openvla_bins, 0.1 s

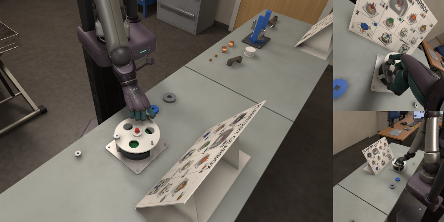R -91 25 884, -6 70 71, 56 61 -56, 3, tips 7 33 107, 27 58 108, 6 45 70, -10 42 62, -22 41 56. Base. Camera 1518, 7 -70 -71

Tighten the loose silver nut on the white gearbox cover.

128 128 128 128 128 128 0 129 128 127 127 129 128 128 128 128 128 128 128 128 128 128 128 128 128
